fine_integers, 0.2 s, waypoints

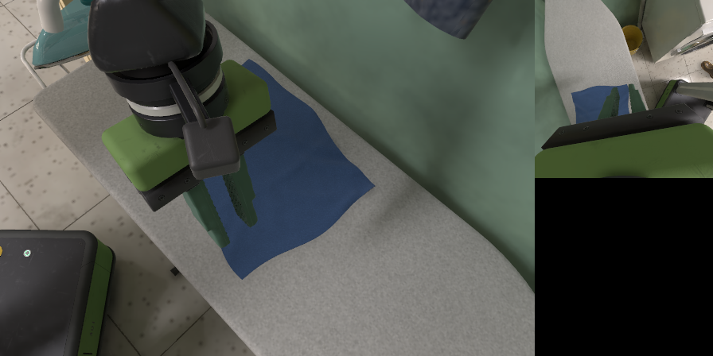R 30 -689 1106, -24 -20 -95, -63 78 0, 22. Camera -92 -706 1462, 43 -5 -90, 0 -100 5
2978,-68941,110576,9483,-26765,1532,2208

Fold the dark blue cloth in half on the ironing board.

2976,-68934,109095,9481,-26770,1532,2208
